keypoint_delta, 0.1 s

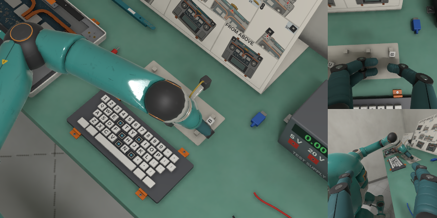R 227 879 166, -73 10 68, 67 31 67, 126, tips 0 -75 146, 12 74 147, -12 74 147. L 121 1053 556, 33 88 34, 67 4 -74, 18, tips 0 18 130, 12 -17 131, -12 -17 130. Base. Camera 1083, 4 88 48, 100 -5 0

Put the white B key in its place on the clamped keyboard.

R500500500 L517507493517490505514488514t500500500i500500500m500501500
